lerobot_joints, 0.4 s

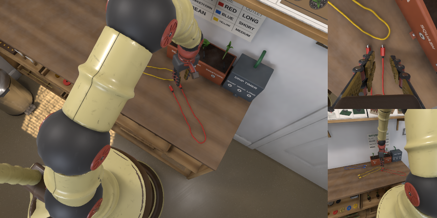R joints 0 27 28 93 0 32 -57, 599 -2 85, 0 0 -100, 84 -54 0, 34. Torso joints 330. Base. Camera 140 -157 986, 31 15 -94, 53 -85 4
{"j1.pos": 0.3, "j2.pos": 26.8, "j3.pos": 28.4, "j4.pos": 92.8, "j5.pos": 0.0, "j6.pos": 31.6, "j7.pos": -57.3, "grip.pos": 26, "t1.pos": 330.0, "forward.pos": 0.0, "left.pos": 0.0, "turn_left.pos": 0.0}

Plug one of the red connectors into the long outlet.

{"j1.pos": 1.8, "j2.pos": 28.8, "j3.pos": 30.3, "j4.pos": 92.6, "j5.pos": 3.3, "j6.pos": 27.1, "j7.pos": -61.8, "grip.pos": 23, "t1.pos": 330.0, "forward.pos": 0.0, "left.pos": 0.0, "turn_left.pos": 0.0}
